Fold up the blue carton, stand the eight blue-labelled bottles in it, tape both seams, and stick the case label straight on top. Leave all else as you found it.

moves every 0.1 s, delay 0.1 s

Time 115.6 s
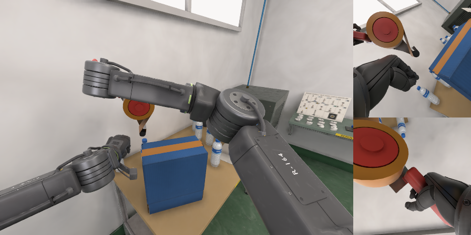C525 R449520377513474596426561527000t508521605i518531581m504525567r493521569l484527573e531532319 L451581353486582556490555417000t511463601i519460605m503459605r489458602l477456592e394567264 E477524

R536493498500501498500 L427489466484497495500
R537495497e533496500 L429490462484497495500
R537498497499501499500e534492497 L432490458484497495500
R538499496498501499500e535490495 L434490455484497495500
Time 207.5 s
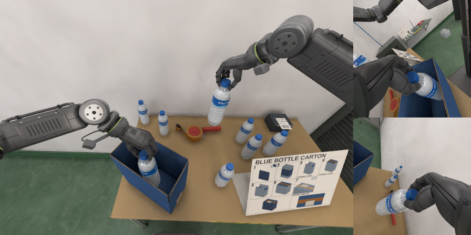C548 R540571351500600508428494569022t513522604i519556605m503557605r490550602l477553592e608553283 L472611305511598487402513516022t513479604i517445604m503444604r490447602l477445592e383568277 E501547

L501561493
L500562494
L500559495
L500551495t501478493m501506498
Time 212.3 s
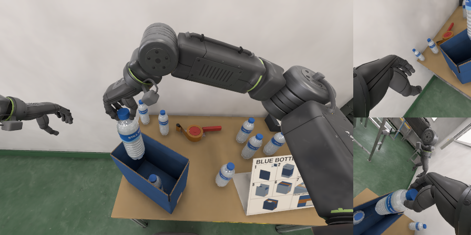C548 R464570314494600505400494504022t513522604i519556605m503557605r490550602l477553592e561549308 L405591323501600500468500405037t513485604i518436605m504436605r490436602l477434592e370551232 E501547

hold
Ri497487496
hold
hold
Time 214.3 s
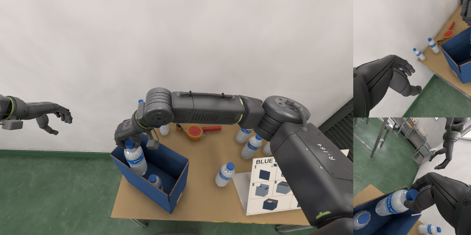C548 R461604311494600505400494504022t513522604i517556605m503557605r490550602l477553592e562568307 L405592323500600500469500405037t513485604i518436605m504436605r490436602l477434592e369551232 E501547

R501559497
R501561497
R501562497
R501561497
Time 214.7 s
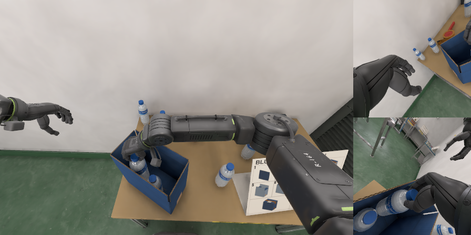C548 R461625310494600505400494504022t513522604i517556605m503557605r490550602l477553592e561579304 L405592323500600500469500405037t513485604i518436605m504436605r490436602l477434592e369551232 E501547

R501555497e494527489
R501544497e494520492
R501532498e494514494
R501523498e495510495
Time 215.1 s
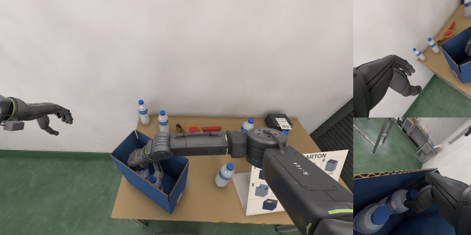C548 R461644310494600505400494504022t513522604i517556605m503557605r490550602l477553592e560589300 L405592323500600500469500405037t513485604i518436605m504436605r490436602l477434592e369551232 E501547

R501517499
R501511499
hold
hold
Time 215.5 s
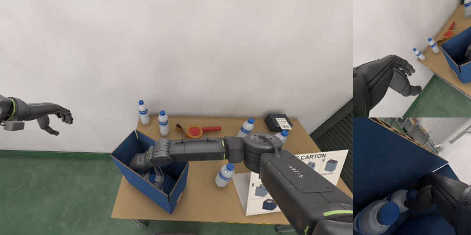C548 R461651309494600505400494504022t513522604i517556605m503557605r490550602l477553592e559592299 L405592323500600500469500405037t513485604i518436605m504436605r490436602l477434592e369551232 E501547

hold
R501501499t500517495i499490497m501492497 Lt500503500i500497500m500496500r500497500l500497500
Rt500506499i500497499m500497499 Lt500509500i500491500m500491500r500491500l500491500
Rt500499500i500501500m500501500r500501500l500501500 Lt500514500i500486500m500486500r500486500l500488498
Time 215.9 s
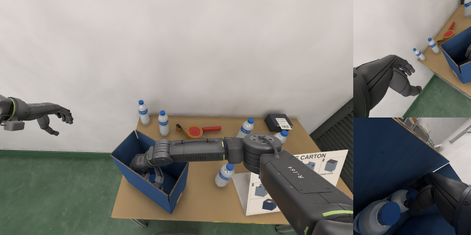C548 R461652310494600505400493504022t513522604i517556605m503557605r490550602l477553592e559593299 L405592323500600500469500405040t512487604i518434605m504434605r490434602l477432592e369551233 E501547

Rt500499500i500501500m500501500r500502500l500502500 Lt500512500i500488500m500488500r500488500l500490497
Rt500498500i500501500m500502500r500503500l500503500
R502498499t500498500i500502500m500502500r500503500l500503500
R502493499t500494500i500505500m500506500r500507500l500507500 Ll499497499
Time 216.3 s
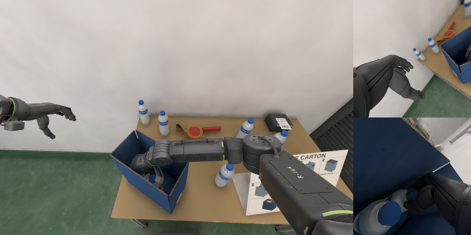C548 R461652310494600505400494504027t513519604i518559605m503559605r490553602l477555592e559593298 L405592323500600500469500405067t512500604i518421605m504421605r490420603l478422591e369551233 E501547

R501485499t500490500i500512500m500511500r500515500l499515500
R501476499t500486500i500518499m500515500r500520500l499518500
R501467499t500485500i500517499m500515500r500517500l500517498
R503458502t500489500i500509500r500513499l501510497
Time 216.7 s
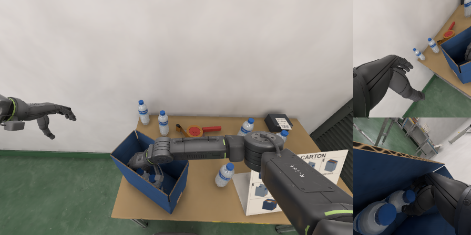C548 R461647310494600505400493504054t512507604i518574605m503573605r490571603l475573592e559591299 L405592323500600500469500405068t512501604i518421605m504421605r490420603l477420590e369551232 E501547

R504450505l501505498
R506443506
R508439507500501500500r500501500e507464513 L503499499
R518440509500504500500e518466509 L512499498500502500500
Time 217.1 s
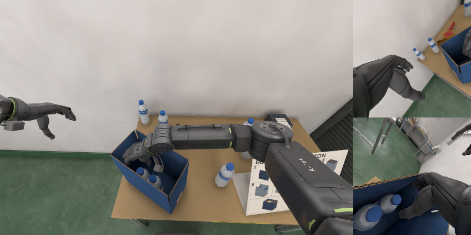C548 R462631311494600506400493504068t512499604i518580605m503580605r490580602l477580590e562584302 L405592323500600500469500405068t512501604i518421605m504421605r490420603l477419590e369551232 E501547

R531447512500509500500e530469504 L524498498500505500500
R552468516499516501500 L543498497500510499500
R570489519499523502500 L559498496500514499500
R581504521498527502500 L570499495500517499500
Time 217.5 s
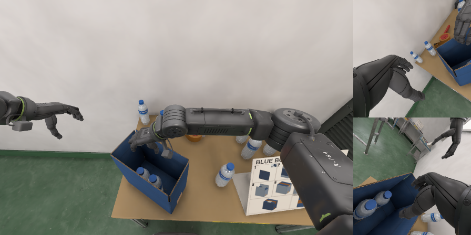C548 R473615316494600506401493516068t512499604i518580605m503580605r490580602l477581590e571574304 L414592323501600500462500407068t512501604i518421605m504421605r490420603l477419590e370552235 E501547

R586511521499528502500 L574499495499518498500
R586513521498529502500 L574500495499518498500
R586514521498529502500 L573499494499518498500
R586513521499529502500e556495451 L573499494499518498500
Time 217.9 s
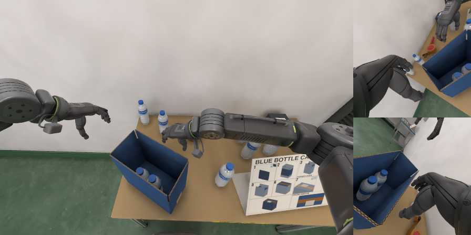C548 R500618323492599507412490546068t512499604i518580605m503580605r490580602l477581590e594575292 L437592322502600498444500417068t512501604i518421605m504421605r490420603l477419590e370555248 E501547

R587514521499529501500 L573499494500518498500e520509559
R587513521499529501500 L574499495500518497500e528508562
R587513521498529501500 L574499495500518498500e532507562
R587513521499529502500 L574500495499518498500
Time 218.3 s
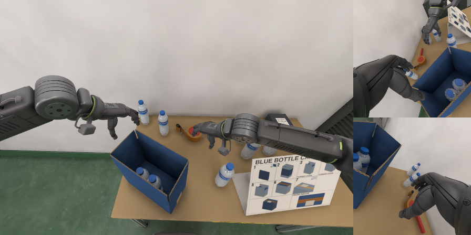C548 R528623330492599508432489572068t512499604i518580605m503580605r490580602l477581590e611573276 L461592320503600497429500430068t512501604i518420605m504420605r490420603l477419590e376558267 E501547

R586513521499529502500 L573500494499518498500
R586513521499529502500 L573499495499518498500
R585512521499529501500 L573499494500518497500
R585512521499529501500 L573499495500518497500
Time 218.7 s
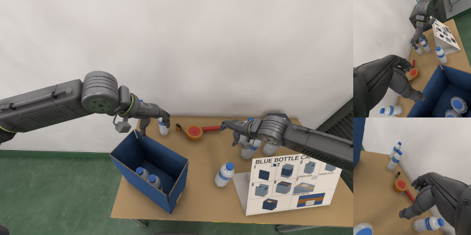C548 R556626338492599508459489591068t512499604i518580605m503580605r490580602l477581590e620570262 L485591319504600495416501446068t512501604i518420605m504420605r490420603l477419590e390560288 E501547

R584512520499529501500 L573500495500518497500e561504542
R585512521499529502500 L573500495499518498500e562503537
R585512521499529502500 L572502495499517498500e564503531
R584511521499529502500 L572509495500517497500e566508525
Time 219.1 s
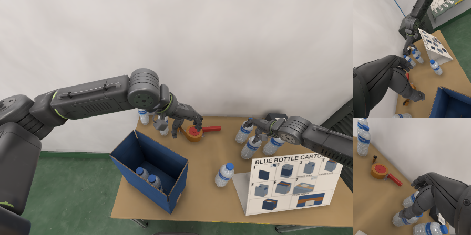C548 R584631345492599509491490599068t512499604i518580605m503580605r490580602l477581590e623568254 L509592317505600493406502465068t512501604i518420605m504420605r490420603l477419590e409562302 E501547

R583511521499529501500 L571520495500517497500e567513519
R578511519499527501500 L567537495500517497500
R571510518500525501500 L562552496500515497500
R561508516500522501500 L553565497500513498500
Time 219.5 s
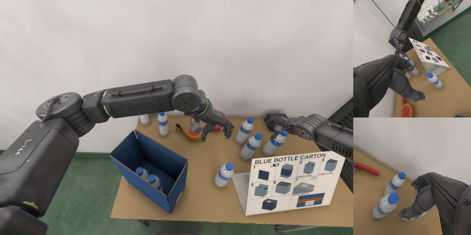C548 R611635352493599509523492597068t512499604i518580605m503580605r490580602l477581590e622568254 L533600316505599491401503484068t512501604i518420605m504420605r490420603l477419590e431566310 E501547

R552507514500519500500 L545573497500511498500
R545505512500517500500e492505519 L538575497501509498500
R539505510500515500500e491505519 L533573497501508498500
R532504509500512500500 L527564498501507498500
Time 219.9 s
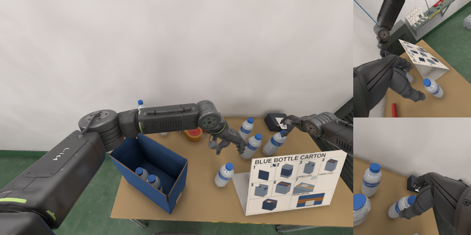C548 R629638356493599511544493590068t512499604i518580605m503580605r490580602l477581590e620570258 L548623315505599489400505497068t512501604i518420605m504420605r490420603l477419590e448578308 E501547

R525503506499509500500 L521551499501505498500
R514502504 L513532499501503499500
R506500502500503499500
hold
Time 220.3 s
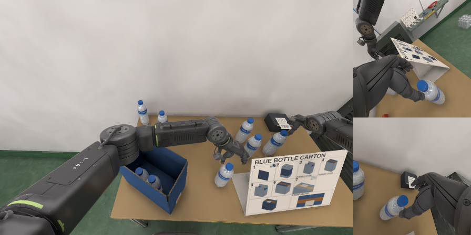C548 R638640359494599510552495585068t512499604i518580605m503580605r490580602l477581590e618572263 L555639314505599489400506503068t512501604i518420605m504420605r490420603l477419590e458588303 E501547

hold
hold
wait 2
L498500499
R497498499 L497500500
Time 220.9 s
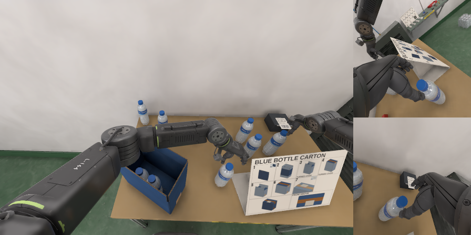C548 R638640359495599511553494585068t512499604i518580605m503580605r490580602l477581590e618572264 L556639314505599489400506503068t512501604i518420605m504420605r490420603l477419590e459588302 E501547

R496498499
hold
L498499499
hold
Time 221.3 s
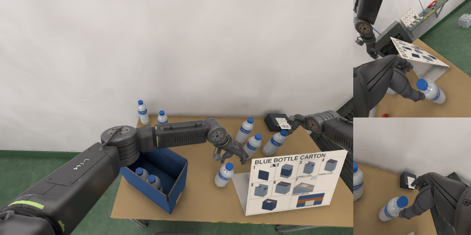C548 R638639359495599511553494585068t512499604i518580605m503580605r490580602l477581590e618572264 L555640315505599489400506503068t512501604i518420605m504420605r490420603l477419590e459588302 E501547

hold
R499508499t500506500i500496500m501495500r500495500l500496502 L498508498t500494500i500505500m500505500r500504500l500504502
R500517499t500511500i500490500m501489500r500489500l500490502 L497517498t500488500i500511500m500511500r500510500l500510502
R500525499t500512500i500489500m500488500r500488500l500489502 L496525498t500487500i500512500m500512500r500511500l500511502
R499527499t500512500i500489500m500488500r500488500l500489500 L497527499t500488500i500512500m500512500r500511500l500511500
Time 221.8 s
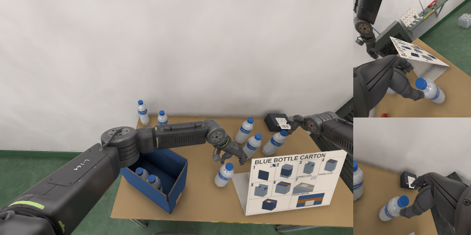C548 R638642359495599511553494585058t513504604i518575606m504575605r490575602l477575591e617573264 L555642315505599489400506503057t512495604i518426605m504426605r490425603l477424591e459590302 E501547

R499526499t500511500i500489500m500488500r500488500l500489500 L498527499t500489500i500512500m500512500r500512500l500512500
R498524499t500510500i500488500m500488500r500488500l500489500 L499524498t500490500i500512500m500512500r500512500l500511500e507509494
R498516499t500509500m500495500r500495500l500495500 L499516498t500492500i500502500m500505500r500506499l500505500
R498508498t500498500i500494500m500495500r500495500l500496500 L498508499t500501500i500501500m499500500r500506499l500505500
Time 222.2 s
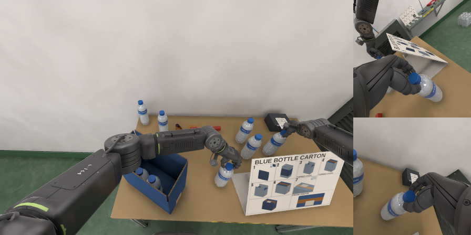C548 R638651359494599511553494585029t513518605i518561606m504559605r490559602l477560592e614578267 L555651314505599489400506504028t512481605i518441606m504441605r490440603l477440592e460594299 E501547

Rt501511497i500493498m500496498r500496500l500496500 Lt501488497i500508498m500503499r500504500
Rt502525491i499487495m500493497r500496500 Lt503475491i499517495m500508497
Rt504536484i499483493m500490496 Lt504467485i499520493m501511496
L499500499m501512496
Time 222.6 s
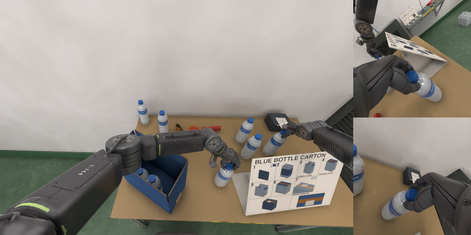C548 R638653359495599511553494585023t513521604i518556605m503558605r490554602l476555592e614579268 L555653315506599489400506503023t513478604i518443605m503441605r490446602l477445592e460594299 E501547

Ri500480493m501486495r500498500l500498500 Lt502475490i499517494r500503500l500502500
Rt503531486 Lt502479492i499516495
Rt503530487 Lt502480493l500502500
Rt502528488i498482493 Li499515496m500511497
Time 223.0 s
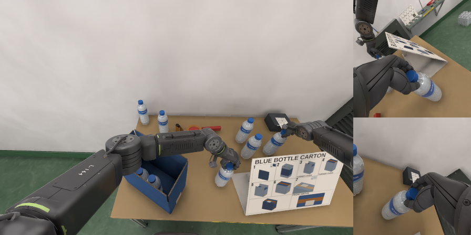C548 R638653359495599511553494585021t513523603i519556605m503558605r490552602l476553592e614579268 L555653315506599489400506503022t513476604i518443605m503441605r490448602l477446592e460594299 E501547

Rt502525491i498484495m501487496
Rt501517495i499489497m500490497 Lt502477491i499516495m501511496
Ri499488497 Lt503475490i499517494m501512496
Rt502520493i499487496 Lt502478492i500515495m501511496
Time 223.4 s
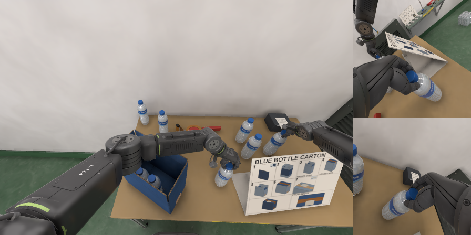C548 R638653359495599511553494585022t513522604i518556605m503558605r490551602l476553592e614579268 L555653315506599489400506503022t513477604i517443605m503441605r490449602l477447592e460594299 E501547

Rt502522492m501489496 Lt501482494i500513496m501510497
Rt502523492i499486495 Lt501484495i500512497
R499494499t502518495i499488497m501490497 L499493499t502481494i499513496
R499484499t502520493i500488496 L499482499t502478492i499514495m500511496
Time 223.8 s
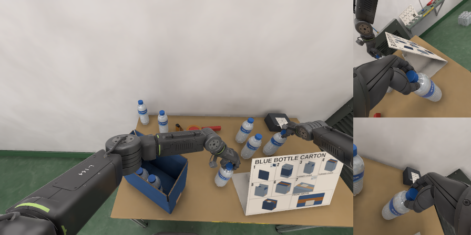C548 R638653359495599511553494585022t512522604i518556605m503558605r490551602l476553592e614579268 L555653315506599489400506503022t512477604i519443605m504441605r490449602l477447592e460594299 E501547

R498475499t501514496i500491497m501492497 L499464499t502480493i498513496m500510497
R498469498t502516495i500490497 L499447498t502479493
R497469497t502518495i499489497m500492497 L498434497t503477492i499514496
R498468497t502521493i499488496m500491497 L498423497e494463517
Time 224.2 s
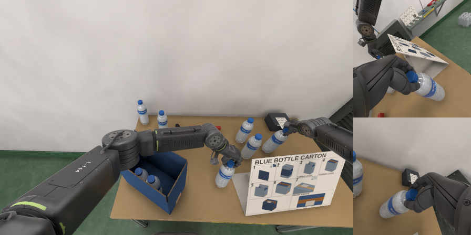C548 R637647359495599511553494585022t512521604i518556605m504557605r490551602l476553592e615576265 L554644314505599490400506503022t512478604i517444605m503442605r490449602l477447592e457590301 E501547

R498468498t502522493i499487496 L498418499t502478492e497458517
R498468498 L499416499t502479493e499457515
R496463498500499500500 L497416499t502480494i499513496e500456513
R494453498500498500500 L492416498t502481494e499457511
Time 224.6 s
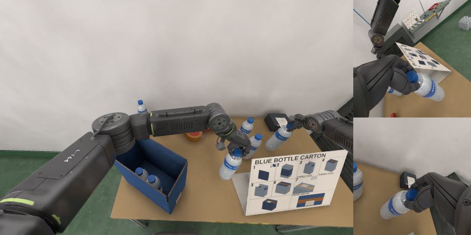C548 R638638359495599511553494585022t512522604i518556605m503557605r490551602l476553592e618572263 L554619315506599490400506503022t512477604i518444606m503442606r490449602l477447592e455578307 E501547

R489439497500496500500t502520493i499488496 L486422499500501500500i499512496m500509497e493462508
R484426497500494500500 L479434500t502482494e489469506
R480418496500493501500 L475445502501502501500m501508497e488472505
R478414497500492501500t502519494 L473454503e486476504
